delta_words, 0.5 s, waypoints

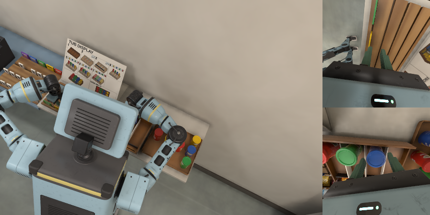R 29 1378 706, 2 100 0, 99 -2 -13, 63. L -427 1396 773, 0 100 1, 43 -1 90, 24. Base. Camera 2335, 13 86 49, 99 -14 0

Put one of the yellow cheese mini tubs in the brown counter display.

R right 73 up 35 near 24 cw 3 L right 0 B500500500
